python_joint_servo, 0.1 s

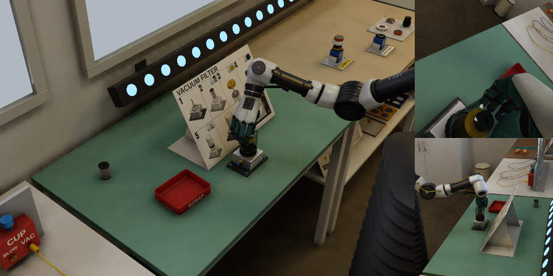R joints 38 19 66 53 -99 -78, 536 -290 118, 1 0 -100, 21 98 0, 50, tips 15 15 124, 21 80 125, 4 80 125, -12 73 122, -27 75 109. Torso joints 413. Base. Camera 423 1041 1161, 15 -77 -62, -98 -19 0
arm.servo_j([0.669, 0.340, 1.160, 0.925, -1.735, -1.357])
arm.gripper.move(0.050)
arm.move_thumb(0.015, 0.015, 0.124)
arm.move_index(0.021, 0.080, 0.125)
arm.move_middle(0.004, 0.080, 0.125)
arm.move_ring(-0.012, 0.073, 0.122)
arm.move_little(-0.027, 0.075, 0.109)
torso.move(0.413)
base.move(0.000, 0.000, 0.000)

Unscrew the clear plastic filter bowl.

arm.servo_j([0.861, 0.286, 0.832, 0.822, -1.868, -1.752])
arm.gripper.move(0.035)
arm.move_thumb(0.016, 0.050, 0.114)
arm.move_index(0.020, 0.059, 0.121)
arm.move_middle(0.005, 0.067, 0.122)
